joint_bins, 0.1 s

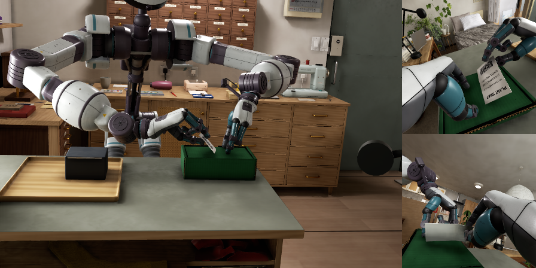R joints 108 35 -103 84 46 28 51, 829 93 993, 16 83 -53, 41 43 80, 0, tips 21 46 151, 24 72 154, 9 56 79. L joints 102 58 -80 104 71 -47 45, 786 196 952, -4 -34 -94, -98 18 -3, 31, tips 22 -22 153, 22 -93 155, 8 -55 93. Torso joints 434. Base. Camera 2190 -319 1361, -93 28 -24, 27 96 6

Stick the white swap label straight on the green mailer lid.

130 129 128 129 127 127 130 0 128 128 128 128 128 128 128 128 128 128 128 128 128 128 128 128 68 128 128 128 128 128 128 128 128 128 128 128 128 128
